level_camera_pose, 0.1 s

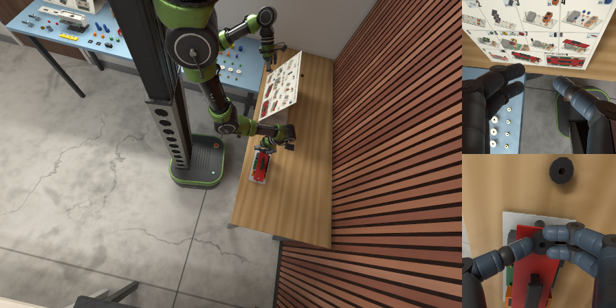R 311 1027 471, 5 100 0, 100 -5 -2, 9, tips 0 -13 126, 12 12 130, -12 14 130. L 294 717 822, 44 89 13, -21 24 -95, 32, tips 0 25 146, 12 -24 147, -12 -24 147. Base. Camera 1069, 10 91 40, 99 -11 0
R578757368505600500600495498009t500500500i500500500m500500500 L573679456544589513479524405032t500500500i500500500m500500500 B500500500

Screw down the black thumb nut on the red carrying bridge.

R578757368504600498576496435000t500511494i500492496m500489495 Li500499499m500500499
